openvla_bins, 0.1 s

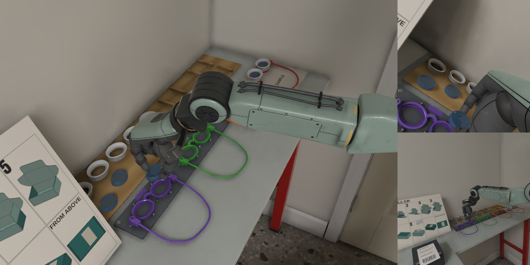R -96 78 861, -1 74 67, -85 -36 38, 15, tips 19 33 148, 20 81 150, 8 53 77, -14 51 67. Base. Camera 1428, 0 -75 -66

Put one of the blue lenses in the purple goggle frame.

131 133 126 128 128 128 0 128 128 128 128 128 128 128 128 128 128 128 128 128 128 128
